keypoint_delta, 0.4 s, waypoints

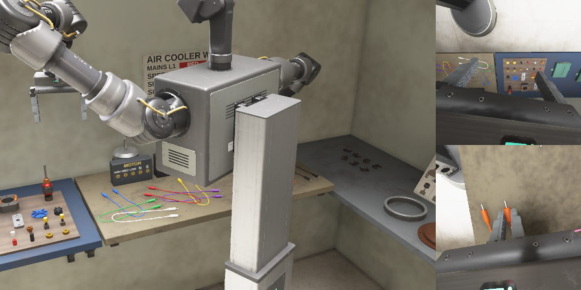R 160 934 1797, -16 98 -13, -62 0 78, 11. L -415 463 1268, 0 100 0, -97 0 -22, 110. Base. Camera 969, 1 39 92, 100 -2 0

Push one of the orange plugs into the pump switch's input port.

R505454539470497512492497513 L500500500 B500500500
